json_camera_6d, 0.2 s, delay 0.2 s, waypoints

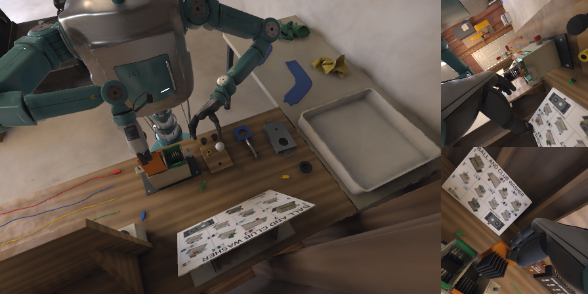R -242 33 681, -2 54 84, 38 78 -50, 0, tips 15 38 124, 21 52 125, 6 53 125. L -52 -47 791, 14 95 -27, 99 -12 8, 81, tips 16 1 125, 21 -94 126, 4 -95 125. Base. Camera 863, 0 -51 -86
{"right": {"position": [-0.242, 0.033, 0.681], "rotation": [0.924, -0.308, 0.225, 0.381, 0.781, -0.495], "gripper": 0.000, "thumb": [0.015, 0.038, 0.124], "index": [0.021, 0.052, 0.125], "middle": [0.006, 0.053, 0.125]}, "left": {"position": [-0.052, -0.047, 0.791], "rotation": [-0.044, 0.276, 0.960, 0.989, -0.122, 0.080], "gripper": 0.081, "thumb": [0.016, 0.001, 0.125], "index": [0.021, -0.094, 0.126], "middle": [0.004, -0.095, 0.125]}, "base": [0.000, 0.000, 0.000]}

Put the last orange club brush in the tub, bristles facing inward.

{"right": {"position": [-0.242, 0.038, 0.690], "rotation": [0.927, -0.299, 0.227, 0.374, 0.780, -0.501], "gripper": 0.000, "thumb": [0.019, 0.069, 0.109], "index": [0.019, 0.031, 0.114], "middle": [0.004, 0.042, 0.119]}, "left": {"position": [-0.052, -0.048, 0.791], "rotation": [-0.045, 0.278, 0.960, 0.990, -0.115, 0.079], "gripper": 0.081, "thumb": [0.016, 0.002, 0.125], "index": [0.021, -0.095, 0.125], "middle": [0.004, -0.095, 0.125]}, "base": [0.000, 0.000, 0.000]}
